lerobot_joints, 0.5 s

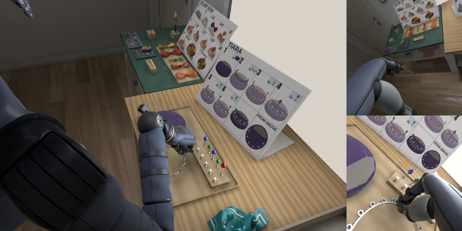R joints 15 16 -38 115 -13 -97 57, 485 -131 61, 5 -2 -100, 93 -37 5, 0, tips 15 42 124, 24 47 125, 6 48 125, -10 41 58, -21 40 53. L joints 63 120 -43 117 110 -67 5, 343 496 407, 0 0 -100, -100 0 0, 96, tips 15 12 123, 21 -106 124, 4 -106 125, -13 -107 122, -28 -104 102. Torso joints 771. Base. Camera 7 -477 738, 59 47 -66, 63 -78 1
{"right_j1.pos": 15.2, "right_j2.pos": 16.2, "right_j3.pos": -38.0, "right_j4.pos": 115.3, "right_j5.pos": -12.6, "right_j6.pos": -96.7, "right_j7.pos": 57.4, "right_grip.pos": 0, "right_thumb_x.pos": 14.7, "right_thumb_y.pos": 41.6, "right_thumb_z.pos": 123.8, "right_index_x.pos": 23.5, "right_index_y.pos": 46.7, "right_index_z.pos": 124.5, "right_middle_x.pos": 5.7, "right_middle_y.pos": 48.4, "right_middle_z.pos": 124.6, "right_ring_x.pos": -10.0, "right_ring_y.pos": 41.0, "right_ring_z.pos": 58.0, "right_little_x.pos": -21.0, "right_little_y.pos": 39.7, "right_little_z.pos": 53.0, "left_j1.pos": 63.3, "left_j2.pos": 120.0, "left_j3.pos": -43.1, "left_j4.pos": 116.6, "left_j5.pos": 109.5, "left_j6.pos": -67.3, "left_j7.pos": 5.1, "left_grip.pos": 100, "left_thumb_x.pos": 15.0, "left_thumb_y.pos": 12.0, "left_thumb_z.pos": 123.1, "left_index_x.pos": 21.1, "left_index_y.pos": -105.6, "left_index_z.pos": 124.2, "left_middle_x.pos": 4.0, "left_middle_y.pos": -106.2, "left_middle_z.pos": 125.3, "left_ring_x.pos": -12.6, "left_ring_y.pos": -106.9, "left_ring_z.pos": 121.5, "left_little_x.pos": -28.2, "left_little_y.pos": -104.4, "left_little_z.pos": 102.2, "t1.pos": 771.4, "forward.pos": 0.0, "left.pos": 0.0, "turn_left.pos": 0.0}

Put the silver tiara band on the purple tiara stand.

{"right_j1.pos": 22.7, "right_j2.pos": 15.9, "right_j3.pos": -40.7, "right_j4.pos": 111.3, "right_j5.pos": -0.2, "right_j6.pos": -87.7, "right_j7.pos": 43.5, "right_grip.pos": 0, "right_thumb_x.pos": 16.7, "right_thumb_y.pos": 58.5, "right_thumb_z.pos": 116.9, "right_index_x.pos": 21.3, "right_index_y.pos": 40.5, "right_index_z.pos": 122.1, "right_middle_x.pos": 5.1, "right_middle_y.pos": 41.5, "right_middle_z.pos": 120.8, "right_ring_x.pos": -10.0, "right_ring_y.pos": 42.2, "right_ring_z.pos": 55.9, "right_little_x.pos": -21.1, "right_little_y.pos": 41.1, "right_little_z.pos": 50.8, "left_j1.pos": 63.3, "left_j2.pos": 120.0, "left_j3.pos": -43.2, "left_j4.pos": 116.7, "left_j5.pos": 109.5, "left_j6.pos": -67.3, "left_j7.pos": 5.1, "left_grip.pos": 100, "left_thumb_x.pos": 15.0, "left_thumb_y.pos": 11.9, "left_thumb_z.pos": 123.1, "left_index_x.pos": 21.1, "left_index_y.pos": -105.6, "left_index_z.pos": 124.2, "left_middle_x.pos": 4.0, "left_middle_y.pos": -106.2, "left_middle_z.pos": 125.3, "left_ring_x.pos": -12.6, "left_ring_y.pos": -106.9, "left_ring_z.pos": 121.5, "left_little_x.pos": -28.2, "left_little_y.pos": -104.3, "left_little_z.pos": 102.2, "t1.pos": 771.8, "forward.pos": 0.0, "left.pos": 0.0, "turn_left.pos": 0.0}
